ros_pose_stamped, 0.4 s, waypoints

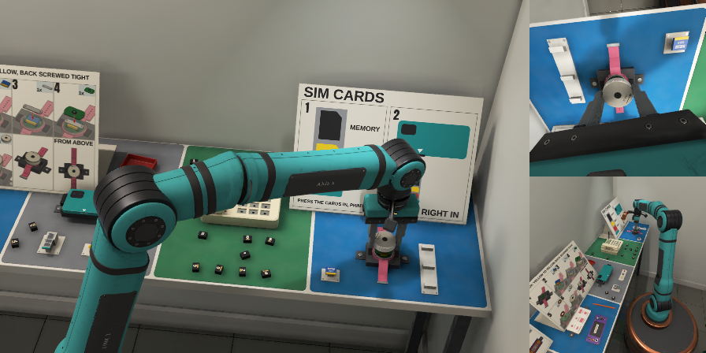R 653 -417 64, 0 0 -100, -53 85 0, 49. Camera -457 -722 1312, 63 35 -69, 50 -87 2
pose: {position: {x: 0.6526, y: -0.4168, z: 0.0642}, orientation: {x: -0.278, y: 0.961, z: -0.002, w: 0.000}}
gripper: {position: 0.0491}

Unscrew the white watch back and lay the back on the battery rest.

pose: {position: {x: 0.6462, y: -0.3832, z: 0.0663}, orientation: {x: -0.499, y: 0.867, z: 0.000, w: -0.001}}
gripper: {position: 0.0391}
